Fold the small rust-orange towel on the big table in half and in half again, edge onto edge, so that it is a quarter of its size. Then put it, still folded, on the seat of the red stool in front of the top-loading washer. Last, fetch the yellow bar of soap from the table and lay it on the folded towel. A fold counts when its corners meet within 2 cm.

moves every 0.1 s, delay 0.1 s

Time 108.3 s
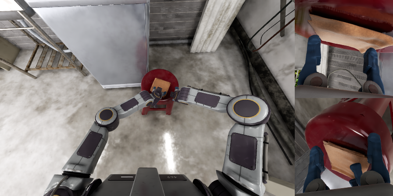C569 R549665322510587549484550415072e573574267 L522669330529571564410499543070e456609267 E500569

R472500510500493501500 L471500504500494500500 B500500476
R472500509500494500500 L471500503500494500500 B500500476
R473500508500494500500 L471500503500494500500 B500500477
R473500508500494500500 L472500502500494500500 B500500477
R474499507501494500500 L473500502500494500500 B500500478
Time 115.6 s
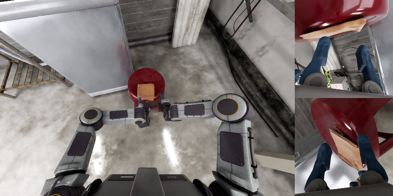C569 R525665311485561578504579439039e565577269 L493665309497547588420446526043e441610267 E500569

R497505493511496503500 L493504494510512519500
R497505493511496503500 L494504494510512519500
R498505493512496503500 L495505494510512519500
R498504492512496502495 L495505494510512519497
R497504492512496502500 L494505494509512519500
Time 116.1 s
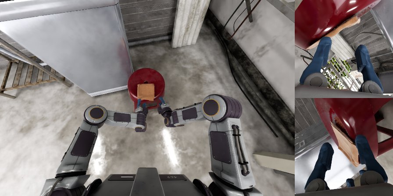C569 R523667308478547585503588453035e553580270 L491667306502533594442424529038e447606268 E500569

R497504493511496503497 L494504493509512519500
R496505493512496503500 L495505494510512519500
R497505494512496503500 L495506495510512519497
R496506495512496503500 L496509497510512518500
R497507496512496503496 L497510499509512518500
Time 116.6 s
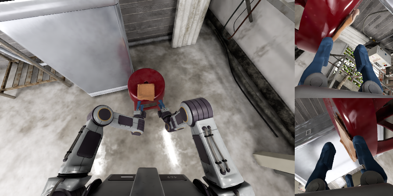C569 R522669305470530591502595470029e537587268 L488670304513521597473407524034e453606268 E500569

R497508497512496502500 L497511500509511517500
R497508498511496502500 L498510501508510516500
R497507498509497502500 L498509501507509514500
R497505498507497502500 L499507501506507511500
L500505500504504507500
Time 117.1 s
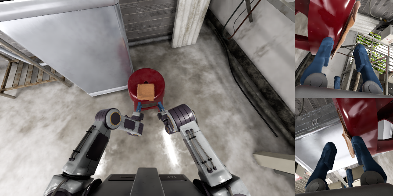C569 R521671304465516592500599483025e531597265 L487673304523514596495401516034e461607266 E500569

hold
R500501500501500500500 L500501500
hold
hold
hold
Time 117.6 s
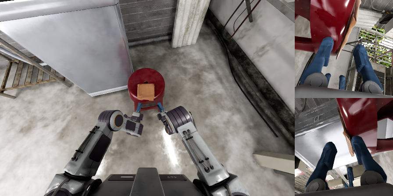C569 R521672304464513592500599486025e531599265 L487674304524513596500401513034e462608265 E500569

L502490501496501500491
L504480504491501500490
L509473512485501500500
L512474522482500500489e530431499
L514480532480500501500e534428491
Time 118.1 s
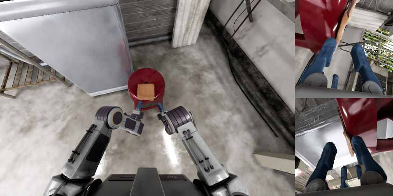C569 R521672304464513592500599486025e531599265 L489667307526525593500403526021e466594267 E500569

L517488538479499501500e523439489
L518494540480500501500e507459494
L518499537483501500500e492479501
L515506530489502500500e488498505
L511512522e485511507
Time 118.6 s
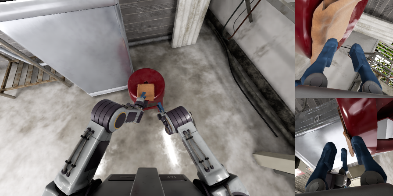C569 R521672304464513592500599486025e531599265 L496665322525547585500412548021e469579265 E500569

L506512512497501500500
hold
hold
hold
hold
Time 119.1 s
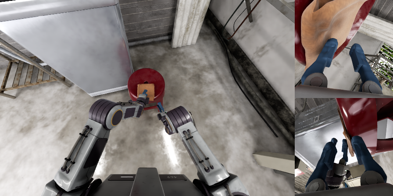C569 R521672304464513592500599486025e531599265 L498668325526549583501414550021e467582267 E500569

L500501500
L500502500e497502501
L500504500e494504502
L500504500e492507504
L499505501e491506503
L499504501e493506503
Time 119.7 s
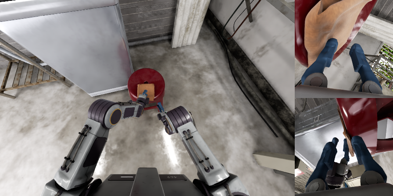C569 R521672304464513592500599486025e531599265 L498669326525549584501414550021e465584268 E500569

L500505500e493507503
L500505499e494506502
L500505500e493507503
L500500500e502500500
L500499500
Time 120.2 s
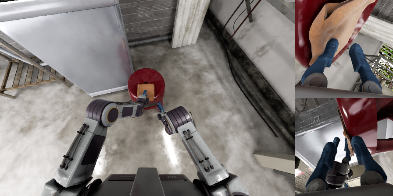C569 R521673304464513592500599486025e531599265 L498671326525549584500413550019e462586269 E500569

hold
hold
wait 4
L500501498
L500501496
L500501493
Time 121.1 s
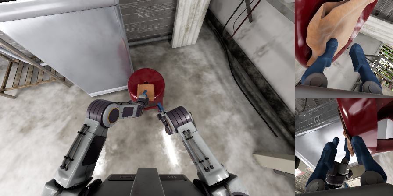C569 R521673304464513592500599486025e531599265 L498670325525549584501414550020e463585268 E500569

L500501491
L500501490
L500501490
L500501490
L500501490
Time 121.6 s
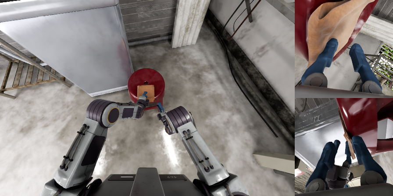C569 R521673304464513592500599486025e531599265 L498670322526549584501413550020e463584268 E500569

L500501492
L500501494
hold
hold
hold
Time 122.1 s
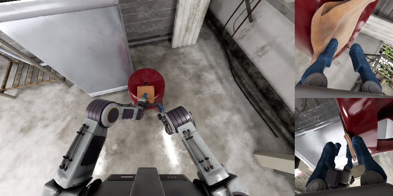C569 R521673304464513592500599486025e531599265 L497670320525549584501413550020e463584268 E500569

R500500499 L499494497500500500500e493496502
L498487493501500500503e485491503
R499501498 L494484485504500500500
R498502498 L488487478508500500504
R497503498 L485493471511500500500
R497504498 L483498467514500500504
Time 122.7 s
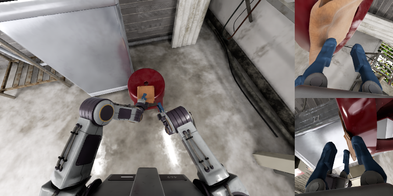C569 R520673304464513592500599486025e531599265 L495666315525545586501411546025e459581269 E500569

R497504498 L483505467517500500500
R497505498 L484511471519500500500
R496505499 L486517478519500500500
R496505499 L490521485517500500500
R497504499 L494522492513500500500
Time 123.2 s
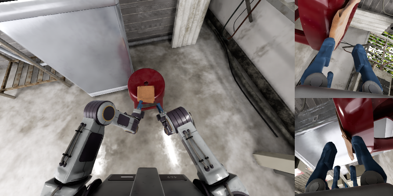C569 R519675303464513592500599486025e531601265 L488670303525522594501402522029e459595269 E500569

R498504499 L497520497509500500500
L499514499
L499507500
hold
L499501500500500500500
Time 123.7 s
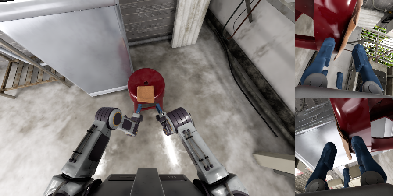C569 R518676303464513592500599486025e531602265 L487675302525514596501401514029e461603267 E500569

hold
L500500500
R499500502500502500489 L500500502500500500493
R497500505500504500500 L499500506
R495500510500507499500 L498500511
R493500514500509499500 L497499515
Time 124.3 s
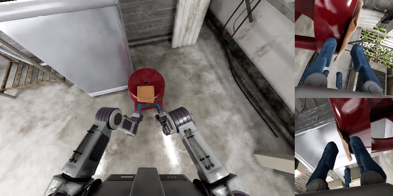C569 R517676304467513594500599486014e534602266 L487675303525514596501401514022e461603267 E500569

R493500517500509499500 L498499517
R494500518500508499500 L499499518
R496500515500505499500 L500500515
hold
L500500504500500499497
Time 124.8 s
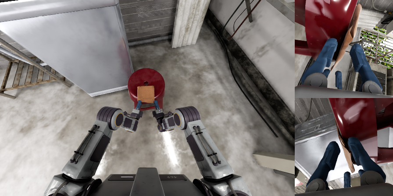C569 R515676310477513596500599486014e540603267 L487675310526514596501401514022e463602267 E500569

hold
R499500500
hold
hold
hold
hold
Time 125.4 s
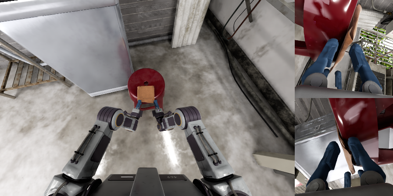C569 R515676311477513596500599486014e540603267 L487675310526513596500401514019e463602267 E500569

R500500501 L500500501
R499500503 L500500503
R499500504 L501500504500499501500
R499500505 L501501505
R499500506 L501501506
R499500506 L501500506
R499500505 L501500505
